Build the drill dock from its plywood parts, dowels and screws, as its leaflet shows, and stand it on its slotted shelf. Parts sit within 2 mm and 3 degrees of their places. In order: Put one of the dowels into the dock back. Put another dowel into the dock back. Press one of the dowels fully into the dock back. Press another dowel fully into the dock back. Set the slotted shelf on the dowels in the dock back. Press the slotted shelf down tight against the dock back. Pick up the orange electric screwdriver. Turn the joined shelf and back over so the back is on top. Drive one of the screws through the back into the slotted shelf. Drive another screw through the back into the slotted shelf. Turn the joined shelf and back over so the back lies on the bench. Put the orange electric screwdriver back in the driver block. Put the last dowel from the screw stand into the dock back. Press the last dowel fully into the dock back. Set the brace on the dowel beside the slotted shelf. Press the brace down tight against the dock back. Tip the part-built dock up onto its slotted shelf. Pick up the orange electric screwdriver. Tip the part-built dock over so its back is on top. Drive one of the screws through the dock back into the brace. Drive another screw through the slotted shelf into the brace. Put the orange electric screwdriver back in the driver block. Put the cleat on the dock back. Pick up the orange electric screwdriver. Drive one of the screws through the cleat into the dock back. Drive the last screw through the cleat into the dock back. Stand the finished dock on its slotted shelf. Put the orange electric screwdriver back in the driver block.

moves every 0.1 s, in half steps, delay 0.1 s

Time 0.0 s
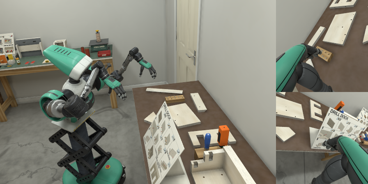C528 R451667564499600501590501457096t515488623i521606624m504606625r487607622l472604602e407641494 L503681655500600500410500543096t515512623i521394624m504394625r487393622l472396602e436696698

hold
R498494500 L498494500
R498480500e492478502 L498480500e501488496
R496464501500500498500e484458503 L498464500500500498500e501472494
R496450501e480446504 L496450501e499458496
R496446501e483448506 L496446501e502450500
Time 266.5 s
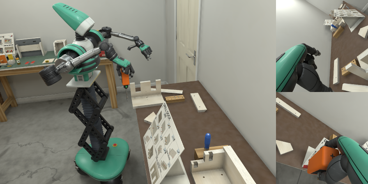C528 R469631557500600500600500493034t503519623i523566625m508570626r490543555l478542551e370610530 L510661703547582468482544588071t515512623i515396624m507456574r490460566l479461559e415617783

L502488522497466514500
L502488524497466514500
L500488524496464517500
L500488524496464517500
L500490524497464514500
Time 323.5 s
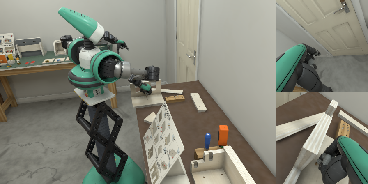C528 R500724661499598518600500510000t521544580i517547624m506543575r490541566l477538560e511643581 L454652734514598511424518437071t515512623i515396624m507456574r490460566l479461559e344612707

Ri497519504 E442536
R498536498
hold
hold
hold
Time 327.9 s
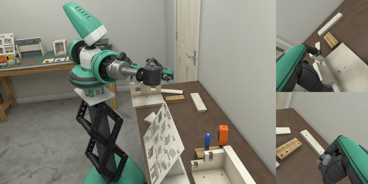C528 R540671610510599511592487538000t521544580i518546624m506543575r490541566l477538560e507614513 L486685653507600503400507507096t515512623i523398626m506394625r490460566l479461559e394646712

R554438430495488493500 L527524397500526502500e578526462
R550442435497490494500 L527524399498526502500e575524457
R546450442497492494500 L525528399499524504500e572524451
R534462457497494496500 L525528399498524502500e569520446
R523474471498496498500 L525532401498524502500
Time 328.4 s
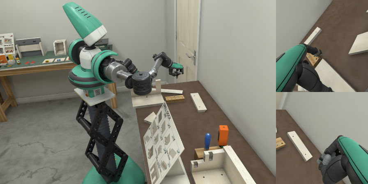C528 R553655593515598509587483547000t521544580i518546624m506543575r490541566l477538560e493617498 L494692625504600502405504529096t515512623i523398626m506394625r490460566l479461559e415653701

R511486486 L526538403498526502500
R503496495500498498500 L526544403500526502500
L527548407498524502500
R500502500500500500500 L525554409498524502500
L522558416498524502500
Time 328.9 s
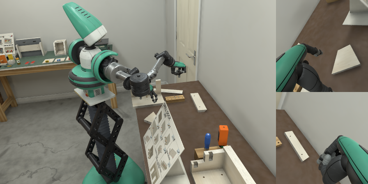C528 R555653590516598509585482549000t521544580i518546624m506543575r490541566l477538560e491618496 L501703599502600501414501551096t515512623i523398625m506394625r490460566l479461559e431658684

L520562427498520502500
L516566446498514500500e516510448
L510566467498510500500e505512462
R498498502 L506556487e491524473
L500542498e480532480
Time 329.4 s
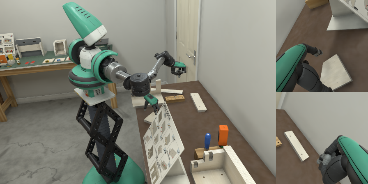C528 R555653590516598509586482549000t521544580i518546624m506543575r490541566l477538560e491617496 L505720583499600501423499564096t515512623i523398625m506394625r490460566l479461559e438661668

L498522502e482522491
L500508502
hold
hold
hold
hold
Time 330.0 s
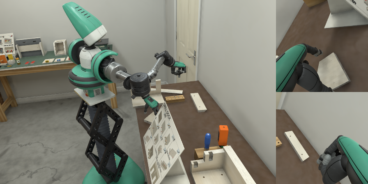C528 R555653590516598509586482549000t521544580i518546624m506543575r490541566l477538560e491617496 L505724583500600500423500563096t515512623i523398625m506394625r490460566l479461559e435666665

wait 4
R500500500
hold
hold
L498508498
L495522497500500498500
L495528497
L498528498
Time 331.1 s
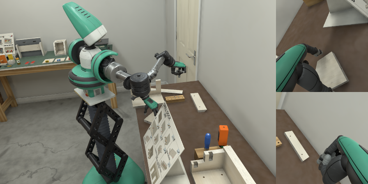C528 R555653590516598509586482549000t521544580i518546624m506543575r490541566l477538560e491617496 L505727583500600500423500563096t515512623i523398625m506394625r490460566l479461559e434666665

L500524498
L500518498
L500512500
hold
hold
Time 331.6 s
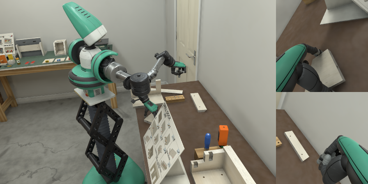C528 R555653590516598509586482549000t521544580i518546624m506543575r490541566l477538560e491617496 L505733582501600500423500563096t515512623i523397625m506394625r490460566l479461559e433668663

Li500496499
hold
hold
L500500502i501500500
Li500501500
hold
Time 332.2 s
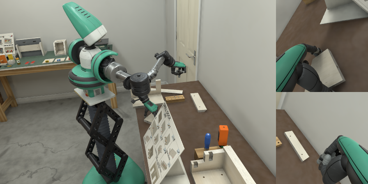C528 R555653590516598509586482549000t521544580i518546624m506543575r490541566l477538560e491617496 L505733583501600500423500563096t515512623i524393624m506394625r490460566l479461559e433668663

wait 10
Lt500489502i500510502m500505500
hold
Lt500491501i500508501m500505500
Lt500499500i500499500m500505500
Li500499500m500505500
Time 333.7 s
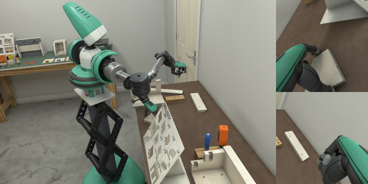C528 R555653590516598509586482549000t521544580i518546624m506543575r490541566l477538560e491617496 L505733583501600500423500563089t515505624i524401625m506399625r490460566l479461559e433668663

Lm500505500
Lt500492501i500504501m500501500
Lt500485502i500507501m500503500r500499498l500500498
Lt500479501i500510501m500507500r500500497
L500488500t500480501m500509500r500500497l501500497
L500472500t500480501i499510501m500510500r500500497
L500454500i499511502r500500497l501499498
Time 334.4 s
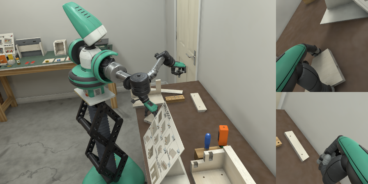C528 R555653590516598509586482549000t521544580i518546624m506543575r490541566l477538560e491617496 L505732583501600500423500563086t515502624i524401625m506401625r490460563l479461557e433668663

L500442500r500500497l501499498
L498444500r500500497l500500498
L500456500l500500498
L500472500r500499497l500500498
hold
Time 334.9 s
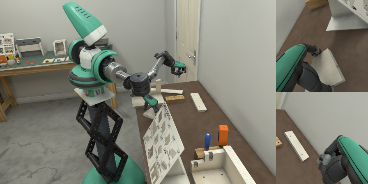C528 R555653590516598509586482549000t521544580i518546624m506543575r490541566l477538560e491617496 L505719583501600500423501563086t515502624i524402625m506401625r490460559l479460553e435665666

hold
Lt501481501r500499499l500499499
hold
Rt500501502i499505501
Rt499500514i499519504m500501511 Lr499499499l500499499
Rt497484537i499538505m499510532l501500500
Rt495455541i502548501m499538546
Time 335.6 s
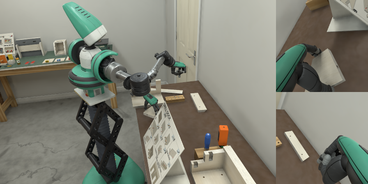C528 R555653590516598509586482549000t521544584i517551625m506543577r490541566l477538560e491617496 L505718583501600500423500563086t515502624i524402625m506401625r490458556l478459551e435665667

Rt495446525i505538498m501559536l501501500
Rt497462506i506526495m502545516
Rt499482498i505512497m502526502
Rm500510500
Rm500506500
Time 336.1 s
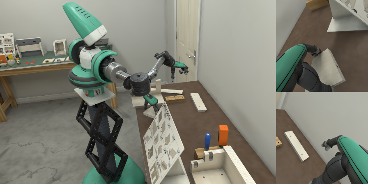C528 R555653590516598509586482549096t515490624i523604625m506600625r490541566l478539560e491617496 L505718583501600500423500563086t515502624i524402625m506401625r490458556l478458551e435665667

hold
R496498511498502502500t500510501i500495501m500493500 L500492510501502496500
R492496530497504505500t500511501i500489501m500488500 L501484528504502489500
R484494554496504509500t500512501i500487501m500488500 L502474551507504482500e489488549
R479492578494506513500t500512500i500489500m500488500 L502466571509506476500e481484567
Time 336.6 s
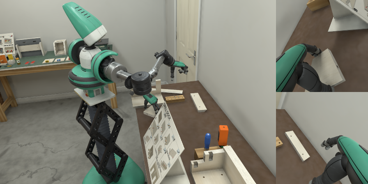C528 R555653592515599508586483548093t515494624i524602625m506602625r490541566l478539560e494616499 L505717584503600501423502564086t515502624i524402625m506401625r490458556l478458551e434664669

R475488592493510516500t500513500i500489500m500488500 L504458585510506469500e470482575
R473488599493510516500t500512500i500489500m500488500 L504456591512508467500
R471488601493510516500t500505500i500490500m500495500 L504454591512508467500
R471490600491510516500t500503500i500496500m500495500e552458610 L504456591512508467500
R471488600493510516500t500503500i500497500m500496500e540460612 L504454591512508467500
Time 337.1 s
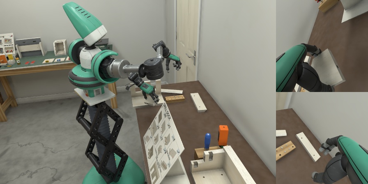C528 R547650617500600500591500541053t515513624i524581626m506581625r490541566l478539560e511606521 L507705608532594510430516570086t515502624i524402625m506401625r490458556l478458551e425660689

R473488601493510516500t499500500m500499500e529464615 L504456593512508467500
R471490602493510518500t500506499i500495499m500497499r500500499l501500499 L504456593512506467500
R471490602493510518500t500501500i500498500m500499500r500499500l501500500 L506456593512506467500
R473488599493510516500t501507499i500497499m500495499r500500499l501500499 L506456593512508467500
R472490597493510516500t500499500i500502500m500501500r500500501l500500501 L506458593514508467500
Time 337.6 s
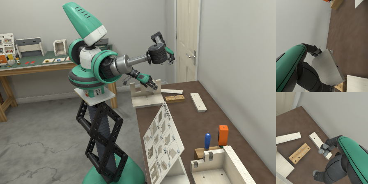C528 R538647644483598494593518532045t515517624i524576625m506577625r490540565l479539559e518598553 L509692633560578517442528576086t516502624i524402625m506401625r490458556l478458551e408653705

R471488600493510516500m500501500 L504458593513506465500
R471490600493510516500 L504456593511506465500
R470496596493508516500 L505460589510508467500
R468504588495508515500 L508464580511508471500
R468520565496508511500 L505472566509504476500
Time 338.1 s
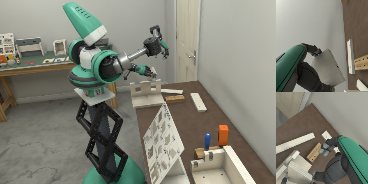C528 R529645670466593488591536522046t515516624i524577625m506577625r490540566l478539560e512598586 L511680658583553519458535584086t516502624i524402625m506401625r490458556l478458551e390648712

R470538534499506506500 L503478546507502482500
R475546509500502502500 L503488526504502491500
R481538498 L504494507
R489526494
hold
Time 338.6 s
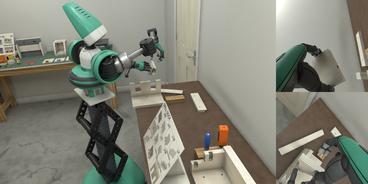C528 R521654679460591487589542517046t515516624i524577625m506577625r490540566l478539560e507603596 L512675669589541519466536587086t516502624i524402625m506401625r490458556l478458551e384649712

L498498500
L498498500500500498500
hold
hold
hold
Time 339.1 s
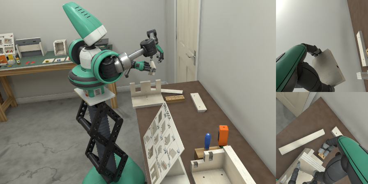C528 R520656679460591487589542517046t515516624i524577625m506577625r490540566l478539560e507603595 L512675669590540519466536587086t516502624i524402625m506401625r490458556l478458551e383650711

hold
R500500500
L500500498
hold
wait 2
R492510502500500502500
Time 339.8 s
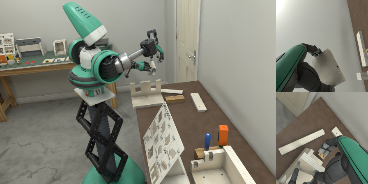C528 R520656679460591487589542517046t515516624i524577625m506577625r490540566l478539560e507603595 L512675669590540519466536587086t516502624i524402625m506401625r490458556l478458551e384650711

R486522501501498504500
R484528501
R485526499
R487524498500500502500
R487522496
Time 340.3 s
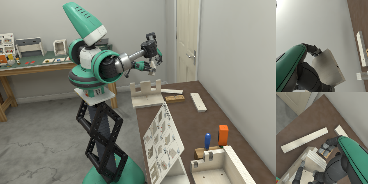C528 R517661679459590487588543518046t515516624i524577625m506577625r490540566l478539560e508605595 L512675669590540519466536587086t516502624i524402625m506401625r490458556l478458551e384650711

R489520496
R491516498
R496508499 Lt499481501m500510501r500499500
hold
hold
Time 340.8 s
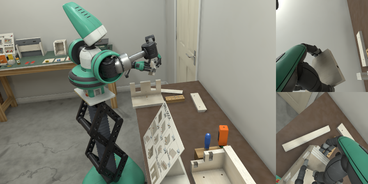C528 R515666679458590487588544518046t515516624i524577625m506577625r490540566l478539560e509607594 L512675669590540519466536587086t516503624i524402625m506402625r490457556l478458551e384650711

Rt500503500i500498500m500498500
Rt500505500i500495500m500496500
Rm500496500
Rt500504500i500496500m500496500
Rt500503500i500496500m500496500
Rt500503500i500496500m500496500
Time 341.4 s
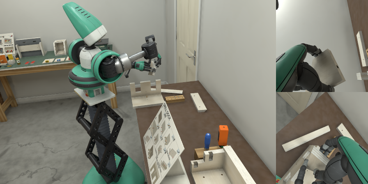C528 R515666679458590487588544518037t515521624i524572625m506573625r490540566l478539560e509607594 L512675669590540519466536587086t515503624i524402625m506402626r490457556l478458551e384650711

Rt500503500i500496500m500496500
Rt500503500i500496500m500496500
Rt500503500i500496500m500496500
Rt500503500i500496500m500496500
Rt500504500i500496500m500496500
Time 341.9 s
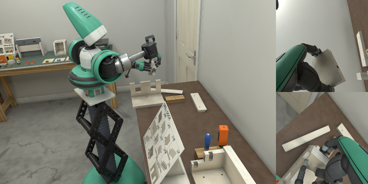C528 R515666679458590487588544518026t515525624i524566625m506567625r490540566l478539560e509607594 L512675669590540519466536587086t515503624i524402625m506402626r490457556l478458551e384650711

Rt500504500i500495500m500496500
Rt500504500i500495500m500495500
Rt500504500i500501500m500495500
Rt500499500i500499500m501500500
Rt500505499i499496499m500498499r500500499l500500499 L500498500
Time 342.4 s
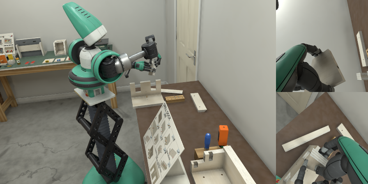C528 R515665679458590487588544518017t515530624i524561626m506561626r490540566l478539560e509607594 L512675669590540519466536587086t515503624i524402625m506402626r490457556l478458551e383650711

Rt500510497i499493498m499495497r500500497l501500497
Rt501514496i499493498m499493497
Ri499493498r500500497l501501497
Ri499492498r500500497l501500497
Rl500500498
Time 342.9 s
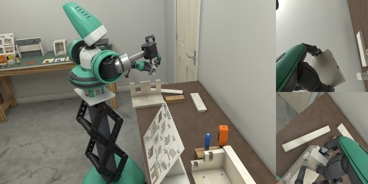C528 R515666679458590487588544518014t515532624i524560625m506561625r490540563l479540556e509607594 L512675669590540519466536587086t515503624i524402625m506402626r490457556l478458551e383650711

Rr500500497l500500498
Rl500500498
Rr500501497l500501498
hold
Rr500501498l500501498
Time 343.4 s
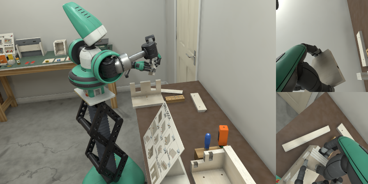C528 R515666679458590487588544518014t515531624i524560626m506561625r490541559l478540553e509607594 L512675669590540519466536587086t515503624i524402625m506402626r490457556l478458551e383650711

hold
R498500498
Rr500501499l500501499
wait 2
Lt500491501i500505501m500505500
Lt499500500i500501500m500501500
Lt500501500i500499500m500499500
Lt500501500i500498500m500498500
Lt500501500i500498500m500498500
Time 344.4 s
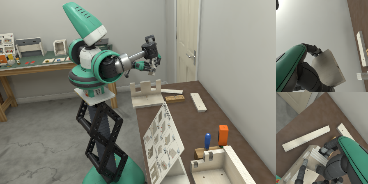C528 R515666679458590487588544518014t515531624i524560626m506561625r490542556l478542551e509607594 L512675669590540519466536587090t515505624i524400625m507400626r490457556l478458551e383650711

Lt500502500i500498500m500497500
Lt500507499i499495499m500495500r500502503l500501503
Lm500495500r500503504
Lr500500505l501502506
Lr500500504l500501504
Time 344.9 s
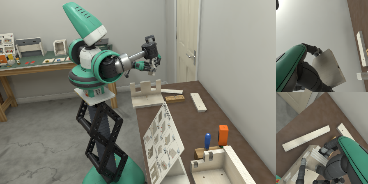C528 R515666678458590487588544518014t515531624i524560626m506561625r490542556l478542551e509607594 L512675669590540519466536587096t515512623i524394624m507395626r490459559l478459553e384650711

Lr500500502l500500503
Lr500500502l500500502
Lr500500502
Lr500500502
L491496498r500500502l501500501
L481492496
L470488494r500501501
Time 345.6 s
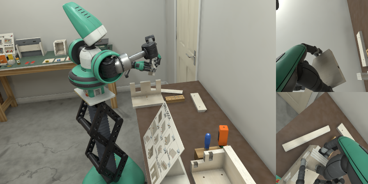C528 R515666678458590487588544518014t515531624i524560626m506561625r490542556l478542551e509607594 L512675669590540519466536587096t515513623i523394624m507394626r490459565l478460558e383650711

L464482493r500501501l500501501
L466484492
L474488493
L485492495
hold
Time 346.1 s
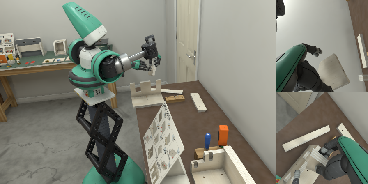C528 R515666678458590487588544518014t515531624i524560626m506561625r490542556l478542551e509607594 L504671667590540519466536587096t515513623i523394624m507394626r490460566l478461560e376647712

hold
Ri498492497m500494498r499501499
hold
L487494498
L468486494
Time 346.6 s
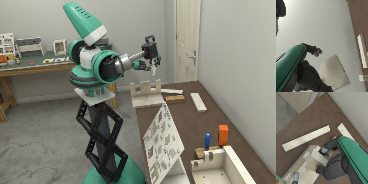C528 R515666678458590487588544518014t515531624i523560625m506561625r489543556l478542551e509607594 L503671667590540519466536587096t515513623i523394624m507394626r490460566l478461560e375647712

L451482499496496503500
L439482512491488504500
L442488528485482507500
L456498543481476508500
L470498553479472508500
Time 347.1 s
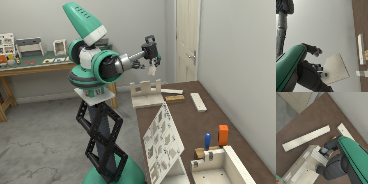C528 R515666678458590487588544518014t515531624i523560625m506561625r489543556l478542551e509607594 L489667671586545524456541580096t515513623i523394624m507394626r490460566l478461560e361644710

L479496559478470511500
R498502492504500497500 L486492562478470511500
R492504479509504494500 L490488563478470511500
R485508464512506489500 L490484563478470511500
R476516450517508484500e529484431 L492482563478470511500e494462509
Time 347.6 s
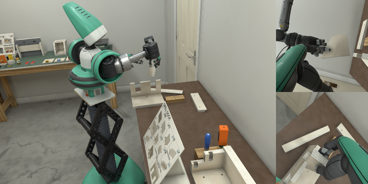C528 R514666676461592492590540518014t515531624i523560625m506561625r489543556l478542551e511607591 L483666688573560534433551554096t515513623i523394624m507394626r490460566l478461560e352639708

R468524443521510484500 L492482563479472508500e496460509
R462528442525512483500 L492482565479472508500
R457534447525512481500 L493484567478470511500
R454538452525512481500 L493482567478470511500
R455548460523512483500 L493484567478470511500
